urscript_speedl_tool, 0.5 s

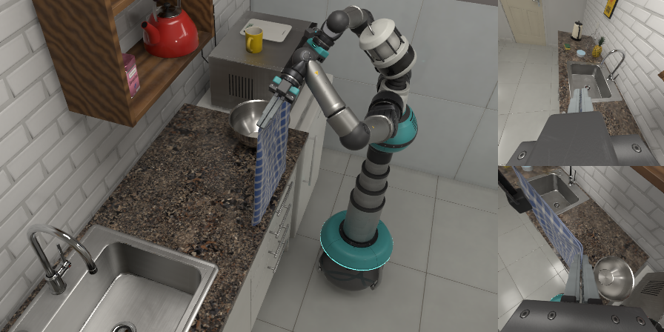R 150 866 1308, -59 78 -23, -44 -7 89, 3. L 39 836 1033, -54 52 -66, -84 -30 45, 2. Camera 2241, 0 70 72, 100 0 0

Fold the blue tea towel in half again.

speedl(in_tool([-0.006, 0.027, 0.050, -0.04, 0.01, 0.01]), a=5) # right
rq_move(255) # right
speedl(in_tool([-0.039, 0.021, 0.029, -0.15, -0.01, 0.01]), a=5) # left
rq_move(241) # left
